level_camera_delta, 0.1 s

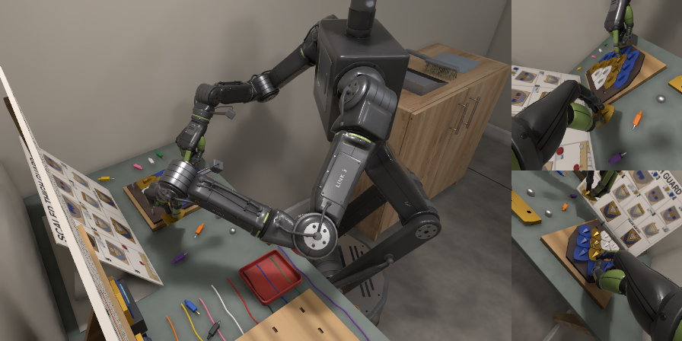R -205 716 932, -1 100 -3, -57 -3 -82, 0, tips 33 78 94, 28 110 121, 5 40 64, -10 37 59, -22 38 55. L -224 662 663, -5 100 3, 60 5 -80, 5, tips 15 -36 124, 24 -56 126, 7 -57 126, -10 -42 56, -22 -42 51. Base. Camera 753, -1 63 78, 100 2 0

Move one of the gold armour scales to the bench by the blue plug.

R501507502503500498500t500500500i500497501m500500500r500500500l500500500 L522500457494500507495t502481493i498509497m499509496r500500500l500500500 B500500500
